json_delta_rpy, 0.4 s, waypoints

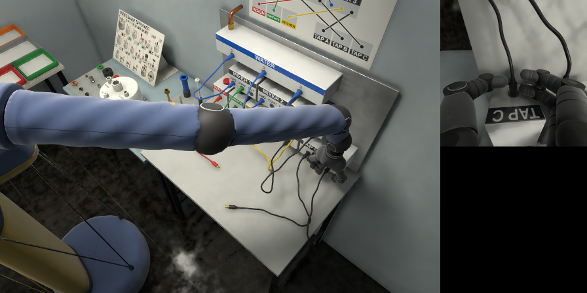R 946 -686 883, 15 8 -98, -3 100 8, 20, tips 0 -22 159, 15 21 160, -15 21 160. Base. Camera 255 -969 1961, 35 49 -80, 76 -64 -6

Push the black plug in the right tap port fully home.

{"arm": {"position": {"x": 0.8, "y": 0.9, "z": -5.3}, "rotation": {"roll": -0.3, "pitch": -0.3, "yaw": -0.5}, "thumb": {"thumb_x": 0.0, "thumb_y": -0.3, "thumb_z": 0.0}, "index": {"index_x": 0.0, "index_y": 0.8, "index_z": 0.5}, "middle": {"middle_x": 0.0, "middle_y": 0.2, "middle_z": -0.1}}}
